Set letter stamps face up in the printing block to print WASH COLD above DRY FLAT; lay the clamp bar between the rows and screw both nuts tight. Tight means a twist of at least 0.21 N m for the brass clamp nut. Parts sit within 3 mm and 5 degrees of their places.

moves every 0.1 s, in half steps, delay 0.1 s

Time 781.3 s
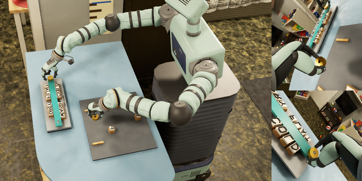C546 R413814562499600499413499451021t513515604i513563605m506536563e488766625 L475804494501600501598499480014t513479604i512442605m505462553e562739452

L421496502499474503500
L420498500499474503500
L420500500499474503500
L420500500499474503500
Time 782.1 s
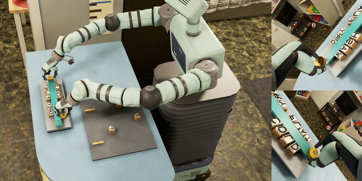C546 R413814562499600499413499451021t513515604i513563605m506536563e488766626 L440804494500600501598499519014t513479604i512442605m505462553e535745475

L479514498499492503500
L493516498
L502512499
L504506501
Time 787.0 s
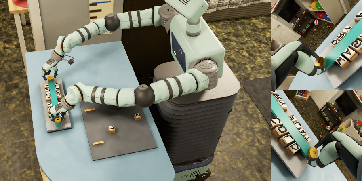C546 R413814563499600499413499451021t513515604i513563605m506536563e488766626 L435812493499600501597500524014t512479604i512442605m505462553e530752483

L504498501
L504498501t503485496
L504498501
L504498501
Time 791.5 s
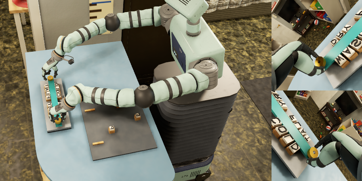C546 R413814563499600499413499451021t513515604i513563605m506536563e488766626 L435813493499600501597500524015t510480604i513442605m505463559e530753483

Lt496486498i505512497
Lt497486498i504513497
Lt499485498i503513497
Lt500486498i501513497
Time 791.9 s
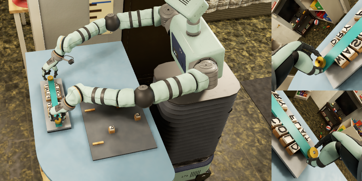C546 R413814563499600499413499451021t513515604i513563605m506536563e488766626 L435813493499600501597500524011t503477604i521444605m505463559e530753483

Lt496496500i503504500
Lt496499500i504501500
Lt495501500i503499500
Lt498503500i501497500
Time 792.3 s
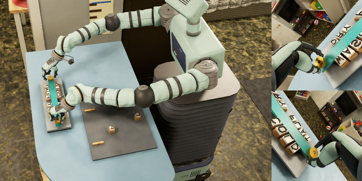C546 R413814563499600499413499451021t513515604i513563605m506536563e488766626 L435813493499600501597500524007t497474604i527447606m505463559e530753483

Lt504507500i495494500
Lt512508500i489492500
Lt516508500i486493500
Lt513503499i489498499
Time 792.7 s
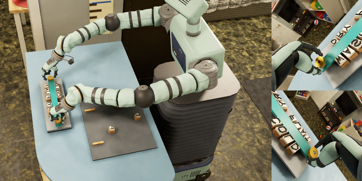C546 R413814563499600499413499451021t513515604i513563605m506536563e488766626 L435813493499600501597500524014t499479605i524442606m505463559e530753483

Lt508497499i494504499
Lt503490498i498511498
Lt501488498i500512498
Lt498489498i501511498
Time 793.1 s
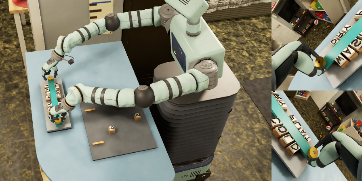C546 R413814563499600499413499451021t513515604i513563605m506536563e488766626 L435813493499600501597500524016t512481604i513442605m505463559e530753483

Lt498489498i503510498
Lt497489498i504511498
Lt496488498i504511497
Lt496487498i504512497
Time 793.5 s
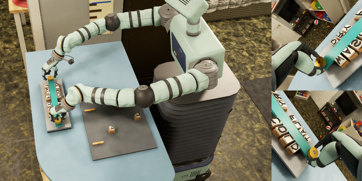C546 R413814563499600499413499451021t513515604i513563605m506536563e488766626 L435813493499600501597500524014t509480604i516443605m505463559e530753483

Lt497486498i504513497
Lt497485498i503513497
Lt499485499i502513497
Li499513497
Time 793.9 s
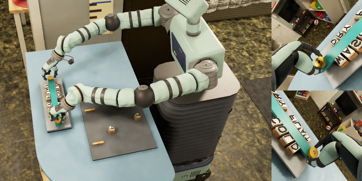C546 R413814563499600499413499451021t513515604i513563605m506536563e488766626 L435813493499600501597500524010t501476604i523446605m505463559e530753483

Lt496498500i503502500
Lt495501500i504499500
Lt496503500i503498500
Lt501506500i498495500
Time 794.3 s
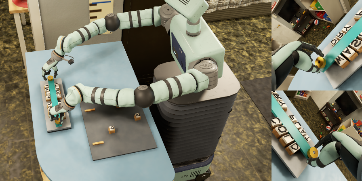C546 R413814563499600499413499451021t513515604i513563605m506536563e488766626 L435813493499600501597500524007t496474604i528447605m505463559e530753483

Lt509508500i491492500
Lt515508500i486492500
Lt514505499i487496499
Lt509500499i491502499
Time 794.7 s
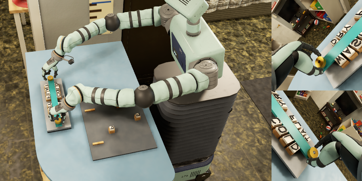C546 R413814563499600499413499451021t513515604i513563605m506536563e488766626 L435813493499600501597500524017t503480605i521440606m505463559e530753483

Lt505493499i497509499
Lt502488498i500512498
Lt499488498i501511498
Li502510498
Lt498489498i503511498
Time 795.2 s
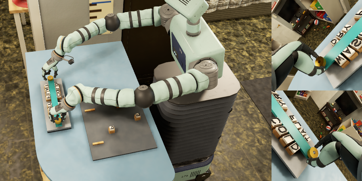C546 R413814562499600499413499451021t513515604i513563605m506536563e488766626 L435813493499600501597500524015t511480604i513442605m505463559e530753483

Lt497489498i504511498
Lt496488498i505512497
Lt496487498i505512497
Lt497486498i504513497
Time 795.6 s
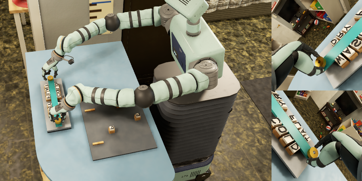C546 R413814563499600499413499451021t513515604i513563605m506536563e488766626 L435813493499600501597501524014t507479604i517443606m505463559e530753483

Lt499485499i502513497
Lt500486499i500513497
Lt497497500i503503500
Lt496501500i504500500
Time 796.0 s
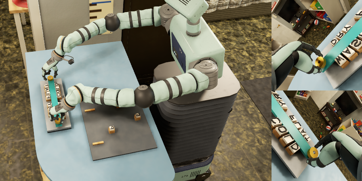C546 R413814563499600499413499451021t513515604i513563605m506536563e488766626 L435813493499600501597500524007t500474604i525447605m505463559e530753483

Lt495503500i504498500
Lt499505500i501496500
Lt505507500i494493500
Lt513508500i488492500
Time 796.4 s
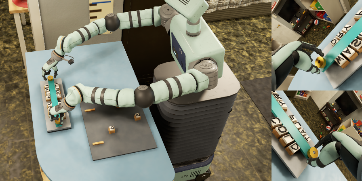C546 R413814563499600499413499451021t513515604i513563605m506536563e488766626 L435813493499600501597500524009t495475604i529446605m505463559e530753483

Lt515507500i485494500
Lt511502499i489499499
Lt506495499i494506499
Lt503489498i499512498
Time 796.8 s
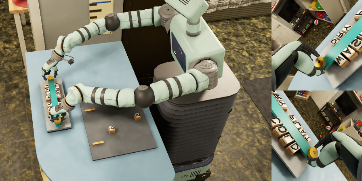C546 R413814563499600499413499451021t513515604i513563605m506536563e488766626 L435813493499600501597500524019t510482604i514438605m505463559e530753483

Lt502488498i501512498
Lt499489498i502511498
Lt498489498i503511498
Lt497489498i504511498
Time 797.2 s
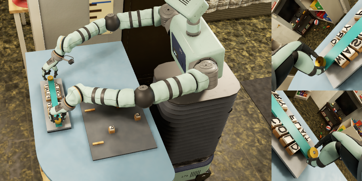C546 R413814563499600499413499451021t513515604i513563605m506536563e488766626 L435813493499600501597500524015t511480604i513442605m505463559e530753483

Lt497488498i505511497
Lt497487498i505512497
Lt497486498i504513497
Lt498485498i502513497
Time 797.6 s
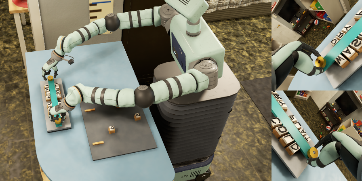C546 R413814563499600499413499451021t513515604i513563605m506536563e488766626 L435813493499600501597500524012t505478604i520444605m505463559e530753483

Lt500486499i501513497
Lt501487499
Lt496499500i503502500
Lt495502500i504499500
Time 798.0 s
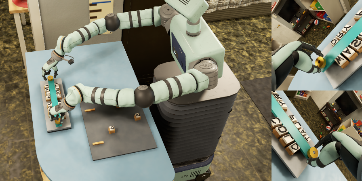C546 R413814563499600499413499451021t513515604i513563605m506536563e488766626 L435813493499600501597500524006t498473604i526448605m505463559e530753483

L504498501t497504500i502497500
Lt503506500i497494500
Lt511508500i490492500
Lt515508500i486493500
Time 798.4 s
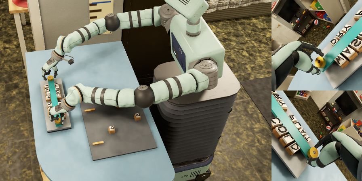C546 R413814563499600499413499451021t513515604i513563605m506536563e488766626 L435814493499600501597500524012t497477604i527444605m505463559e530753483

Lt513504500i487497500
Lt508498499i493503499
Lt504491498i498509498
Lt502488498i500512498
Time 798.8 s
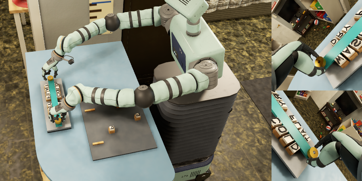C546 R413814563499600499413499451021t513515604i513563605m506536563e488766626 L435814493499600501597500524018t511482604i513440605m505463559e530753483

Lt499489498i501511498
Lt498489498i502511498
Lt497489498i503511498
Lt497488498i505511497
Lt496487498i505512497
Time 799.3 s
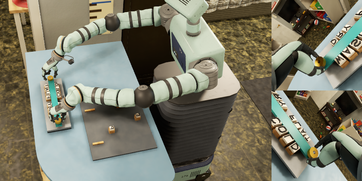C546 R413814563499600499413499451021t513515604i513563605m506536563e488766626 L435814493499600501597500524015t510480604i514442605m505463559e530753483

Lt496486498i504512497
Lt497486498i503513497
Lt499486498i502513497
Lt500486499i500513497
